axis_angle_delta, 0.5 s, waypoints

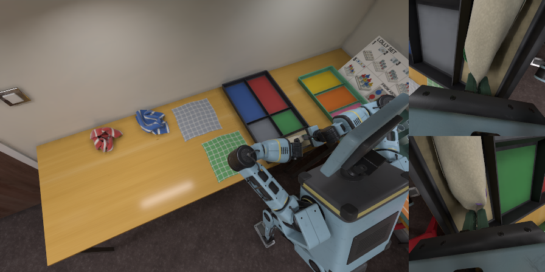R 429 -140 842, 42 0 -91, 91 0 42, 5. L 430 79 842, 42 0 -91, -91 -1 -42, 5. Base. Camera 160 680 1943, 41 -22 -89, -41 -91 4

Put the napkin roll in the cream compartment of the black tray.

right position: -0.1 0.0 0.0; rotation: -0.25 0.97 0.02 1.5; gripper: 1.9
left position: -0.1 0.0 0.1; rotation: 0.04 1.00 -0.01 1.5; gripper: 1.9
